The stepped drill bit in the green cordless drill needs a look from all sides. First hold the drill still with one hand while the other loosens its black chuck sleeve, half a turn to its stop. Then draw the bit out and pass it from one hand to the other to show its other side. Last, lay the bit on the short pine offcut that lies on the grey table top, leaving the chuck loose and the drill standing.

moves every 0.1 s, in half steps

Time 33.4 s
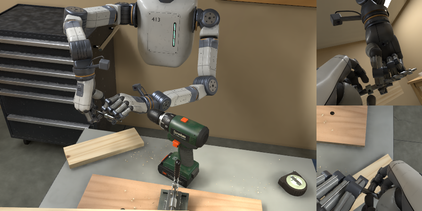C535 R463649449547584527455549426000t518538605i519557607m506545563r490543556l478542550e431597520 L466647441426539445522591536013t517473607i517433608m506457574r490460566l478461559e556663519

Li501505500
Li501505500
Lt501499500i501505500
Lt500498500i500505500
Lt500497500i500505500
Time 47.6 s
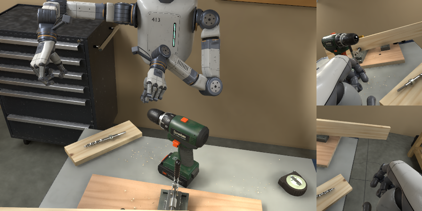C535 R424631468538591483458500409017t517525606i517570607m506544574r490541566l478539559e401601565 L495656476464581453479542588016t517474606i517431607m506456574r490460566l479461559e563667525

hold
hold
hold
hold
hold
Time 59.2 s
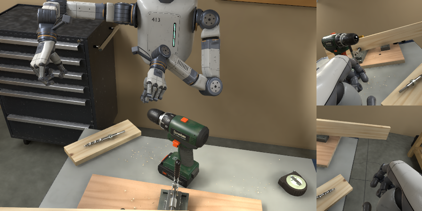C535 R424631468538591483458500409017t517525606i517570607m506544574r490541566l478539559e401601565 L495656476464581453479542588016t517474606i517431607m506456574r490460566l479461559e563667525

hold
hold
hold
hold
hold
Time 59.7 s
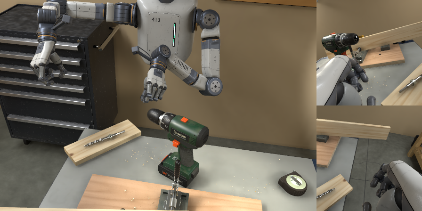C535 R424631468538591483458500409017t517525606i517570607m506544574r490541566l478539559e401601565 L495656476464581453479542588016t517474606i517431607m506456574r490460566l479461559e563667525

done
